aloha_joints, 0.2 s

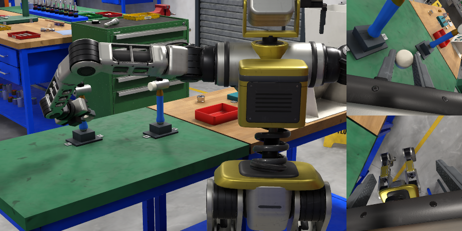R joints 119 35 -71 105 -54 115 -97, 316 -129 413, 0 0 -100, 0 -100 0, 110. L joints 67 117 -112 86 17 52 -94, 277 584 126, 86 -32 -41, -10 -88 47, 31. Torso joints 403. Base. Camera -1504 145 689, 95 8 -30, 8 -100 -1
[1.168, 2.040, -1.955, 1.509, 0.295, 0.902, -1.636, 0.28, 2.083, 0.619, -1.232, 1.839, -0.939, 2.015, -1.698, 1.00, 0.403, 0.000, 0.000, 0.000]

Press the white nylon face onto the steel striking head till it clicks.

[1.262, 2.046, -2.043, 1.488, 0.488, 0.928, -1.543, 0.19, 2.083, 0.618, -1.233, 1.839, -0.939, 2.015, -1.698, 1.00, 0.403, 0.000, 0.000, 0.000]
